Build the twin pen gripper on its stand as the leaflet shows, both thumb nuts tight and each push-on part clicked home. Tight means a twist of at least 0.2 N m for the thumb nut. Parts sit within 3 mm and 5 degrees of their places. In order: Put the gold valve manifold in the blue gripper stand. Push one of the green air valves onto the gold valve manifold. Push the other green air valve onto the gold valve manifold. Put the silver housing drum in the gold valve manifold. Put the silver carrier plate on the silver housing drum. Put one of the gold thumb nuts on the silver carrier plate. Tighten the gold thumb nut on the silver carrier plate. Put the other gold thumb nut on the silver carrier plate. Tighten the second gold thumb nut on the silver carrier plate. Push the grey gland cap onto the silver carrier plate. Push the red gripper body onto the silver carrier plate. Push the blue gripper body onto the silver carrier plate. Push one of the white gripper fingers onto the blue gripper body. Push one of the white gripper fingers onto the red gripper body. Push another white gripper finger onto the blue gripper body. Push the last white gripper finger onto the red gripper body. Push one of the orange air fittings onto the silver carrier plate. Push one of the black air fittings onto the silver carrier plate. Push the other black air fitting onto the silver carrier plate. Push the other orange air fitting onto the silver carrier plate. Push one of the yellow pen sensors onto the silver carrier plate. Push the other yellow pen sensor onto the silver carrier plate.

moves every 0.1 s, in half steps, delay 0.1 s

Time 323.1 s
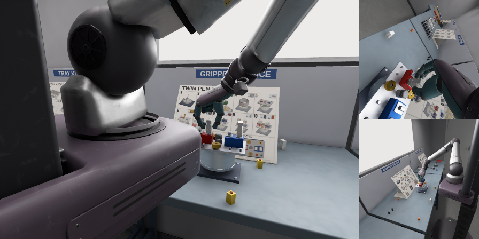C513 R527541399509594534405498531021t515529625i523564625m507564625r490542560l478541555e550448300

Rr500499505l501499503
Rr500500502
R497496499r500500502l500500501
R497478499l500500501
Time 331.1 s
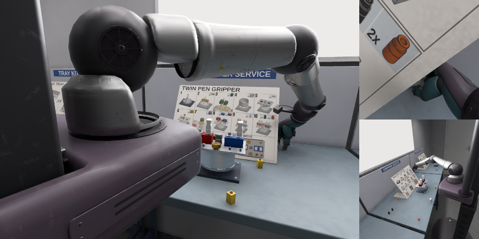C513 R614574441500600500501500600011t515527624i515564626m506544574r490541566l478539559e560489354

Rt501516495i502486495m500500497
R497496499i502485496m500500497r500500497l501501497
R497480499m500500497r500500497l501500498
R497456499m500500497l500500498
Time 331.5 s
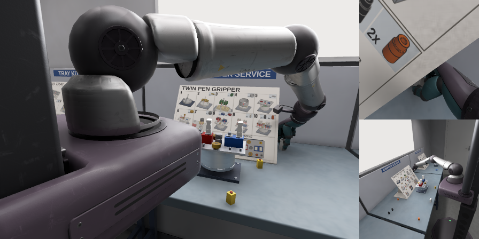C513 R614574441500600500501500600009t515529624i515563625m506544571r490540563l479539556e560489354

R499426498t502514496i503485495m500500497r500500497l500500498
R497404497
R498378496m500500497r499500497l500501498
R497362497500502500500
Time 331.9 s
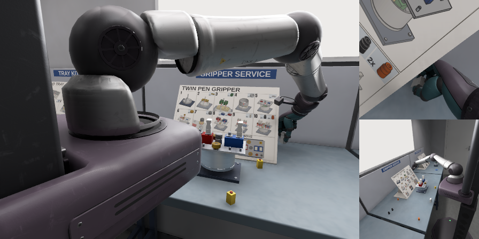C513 R614564441500600500501500600009t515529624i516563626m507544567r491540559l479540554e560482353

R497348497500504500500m500500497r500501498l500501498
R493344494500508500500
R490342491500508500500
R486344487500510500500m500501498r499501499l500501499
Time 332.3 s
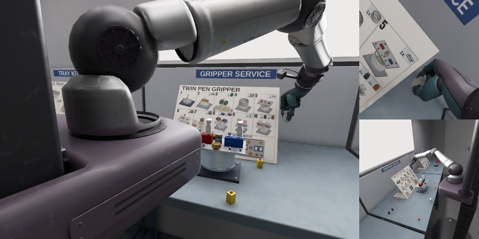C513 R614543440500600500502500600009t515529624i516562626m507544565r490541557l478541552e557467351

R481346480500510500500
R473350472501510502500
R459362455500512500500r500502499e458406448
R440384436500512500500e448396429
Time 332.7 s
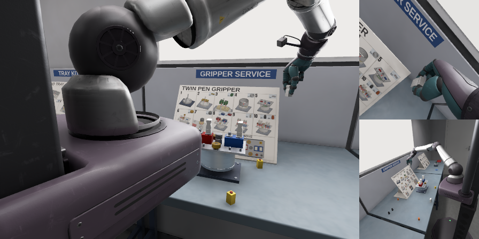C513 R611514438501600500509500600010t515529624i516562626m507545562r490542556l478542551e550451347

R416430416498512501500
R398476404499512503500
R382510403499512503500
R375524408500512500500
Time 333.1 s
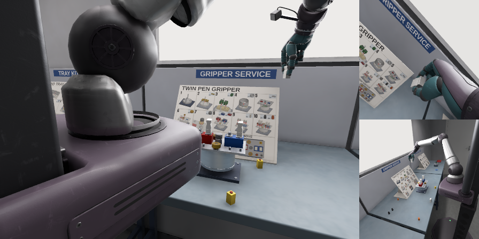C513 R601499427501600500515500599010t515529624i516562626m507545562r490543556l478542551e539432332

R370528414500512500500
R366530420500512500500
R364532426499510503500
R363536428499510503500
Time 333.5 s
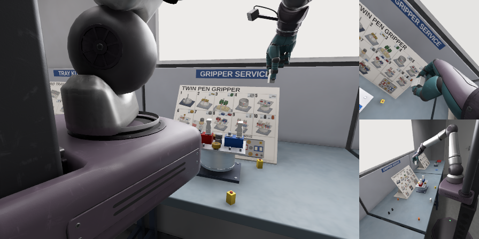C513 R580503412501600500523499597010t515529624i516562626m507545562r490543556l478542551e521418320

R367550433498510501500
R376566438498510501500
R397592448498510501500
R422608460499508503500
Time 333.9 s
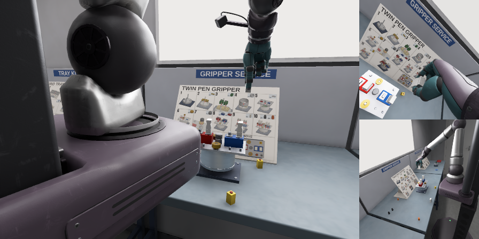C513 R554511399501600500530500595010t515529624i516562626m507545562r490543556l478542551e503411315

R449612472501508502500
R469604483
R485584491500504500500
R493562494t503515496
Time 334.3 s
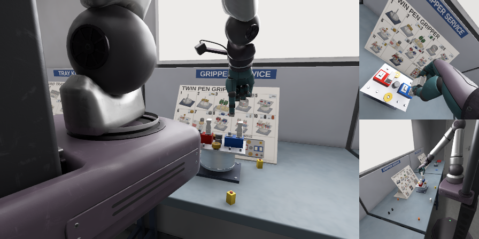C513 R543530394500600500535500594010t515529624i516562626m507545562r490543556l478542551e509413314

R497536497
hold
hold
hold
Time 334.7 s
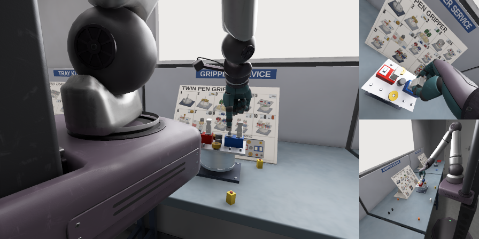C513 R542538394500600500535500594010t516529624i516562625m507545562r490543556l478542551e518416316

hold
hold
R501498497
hold
R502498499
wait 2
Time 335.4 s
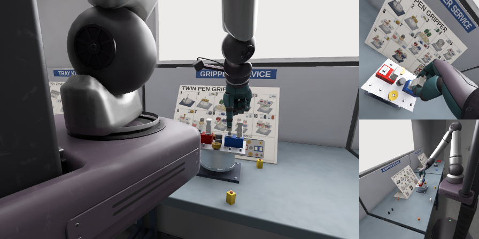C513 R543538393500600500535500594010t516529624i516562625m507545562r490543556l478542551e518416316

hold
R501504497502498499500
R503508497503496497500
R503510497
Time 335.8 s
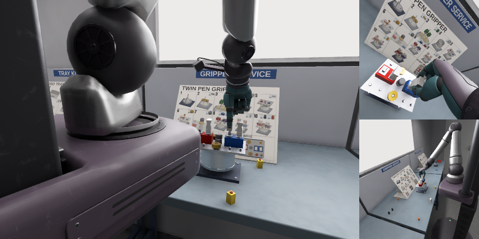C513 R543538394500600500535500594010t516529624i516562625m507545562r490543556l478542551e518416316

R501510497
R499510498
R499512498
hold
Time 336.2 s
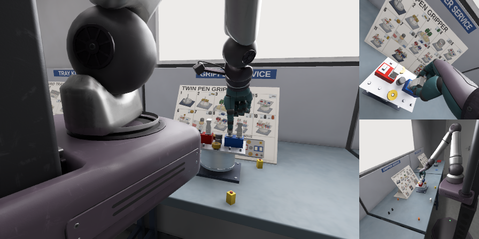C513 R543540393501600501534499594010t516529624i516562625m507545562r490543556l478542551e521418315

R500506500
hold
hold
hold
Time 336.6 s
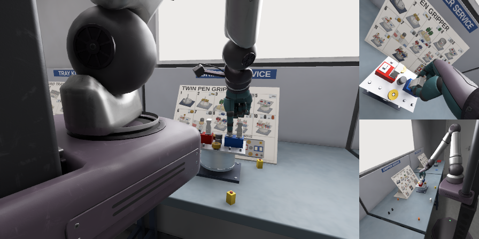C513 R543541393501600501533499594010t517528624i516562625m507545562r490543556l478542551e522419315

R500502500t501520494i502482493
R500504500t501516496i501486495
Rt500505499i500495499
R500504500t501499500i501502500
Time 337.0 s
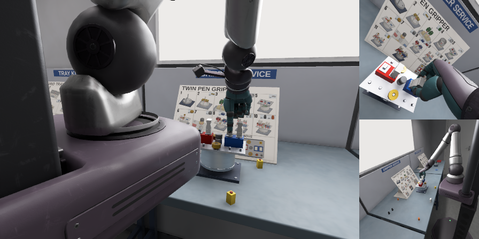C513 R543542393501600501533499594010t516528624i515561625m507545562r490543556l478542551e523419316

Rt500497500i501504500
R499500498t500497500i500504500
R498484496i500503500
R496466495
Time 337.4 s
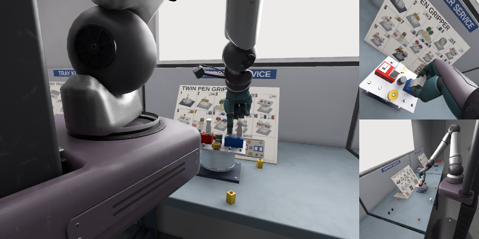C513 R543542393501600501534499594016t516525624i516565625m507545562r490543556l478542551e523419316

R495452493t500501500i500502500m500499503r500498502l500499502
R493450494t499506500i499497500m500498512r500497510l501497509
R496462495t499505500r500497510
R499478498t499505500
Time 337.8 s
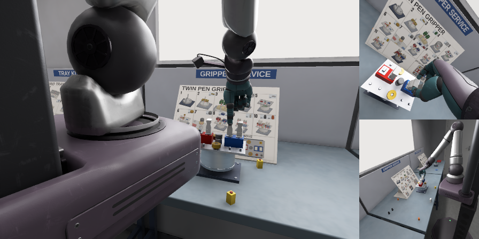C513 R543534393502600501534498594012t516527624i516566625m507543570r490541562l479539556e516416313

Rt499504500i500496500
R500498500t499504500i500496500
Rt500504500i501496500
R499502498t500504500i500495500
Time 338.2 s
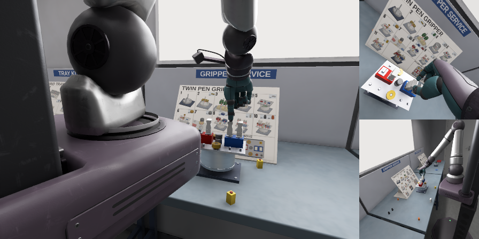C513 R543533393501600501534499594005t515532624i515561625m507543574r490540566l479539560e513414313

R499502498t500504500i500496500
R499502498t500504500i500495500
R499502498t500504500i501495500
Rt500504500i500501500
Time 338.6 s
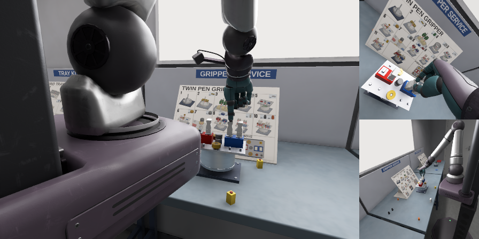C513 R543533393501600501534499594000t515537624i516556626m507543574r490540566l479539560e513415313

R499506498t500501500i500499500
R499510498t500507497i501491497m500500499r500500499l500500499
R499512498m500500498r500501498l500501498
R499518498m500500497r500500497
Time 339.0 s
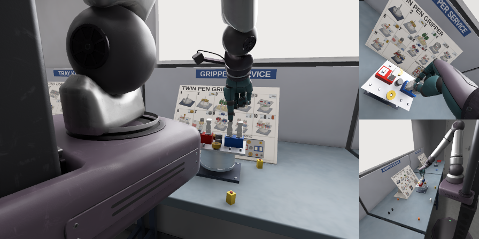C513 R543533393501600501534498594000t515538625i516556626m507543574r490540566l479539559e514415313

R498522496t501507498r500500497l500501498
R498524496m500500498r500500498
hold
hold
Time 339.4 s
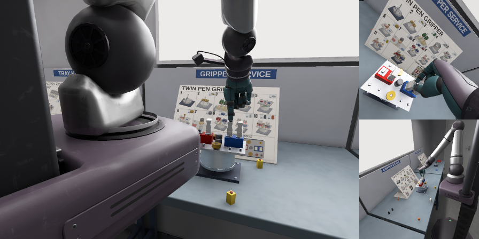C513 R543534393502600502534498594000t515537624i516555626m507543571r490540562l478540557e514415313

hold
R498528496
R498530496
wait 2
R498524496
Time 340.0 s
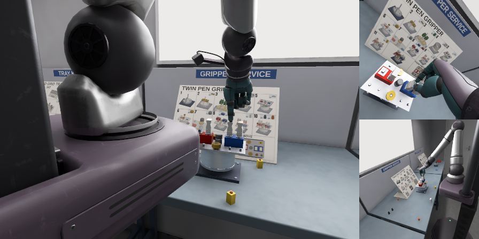C513 R543534393502600502534498594000t515537624i516555626m507543570r490541562l478540557e515415314

R498516494m500500499l501500499
R498506494t501503499i501497498m499500500l501500500
R498500494t500494500i499506500m499500503r500500502l500500501
R498496496t500489500i499512499m500500502
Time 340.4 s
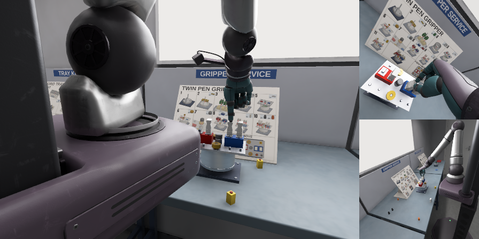C513 R543533393502600501534498594000t515537624i516556626m507543570r490540562l479540556e514415313

R498494496t500488501i499513500m500500502r500500502l500500502
R499494498i499509500m500500502r500500502
Rr500500502
Rt500499500l500499501
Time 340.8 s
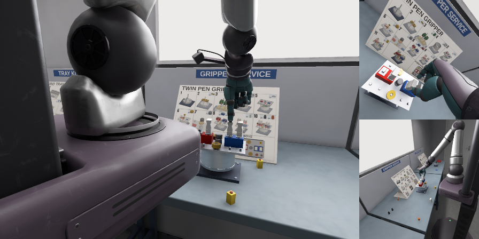C513 R543533393501600501534499594015t515526625i515568625m506543573r490540565l478540558e513415313

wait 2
R499504498
R499520498
R497538499
R499550498
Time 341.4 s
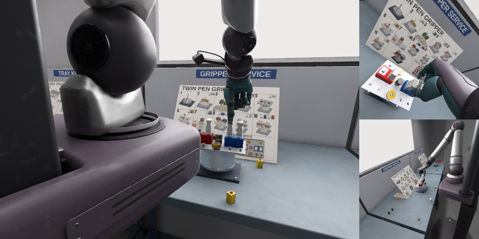C513 R543535393501600501534499594016t515525625i515569625m506543574r490540566l478539559e514415313

R499550498
R499536498
hold
hold
